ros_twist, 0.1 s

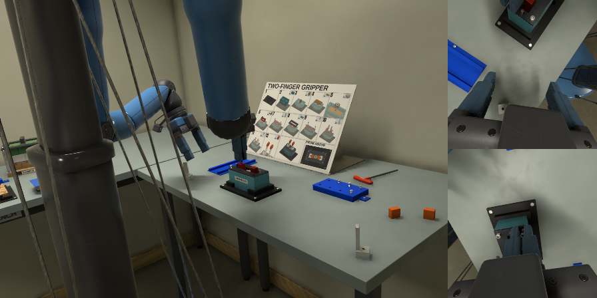R 430 73 892, 0 0 -100, 98 -17 0, 7. L 360 195 909, 11 -43 -90, -97 -24 0, 80. Base. Camera -410 -699 1238, 68 68 -27, 68 -72 -10

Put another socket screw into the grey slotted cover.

right_twist: {linear: {x: 0.000, y: 0.000, z: -0.011}, angular: {x: 0.00, y: 0.00, z: 0.00}}
right_gripper: {position: 0.000}
left_twist: {linear: {x: 0.000, y: 0.000, z: 0.000}, angular: {x: 0.00, y: 0.00, z: 0.00}}
left_gripper: {position: 0.080}
cmd_vel: {linear: {x: 0.000, y: 0.000}, angular: {z: 0.00}}
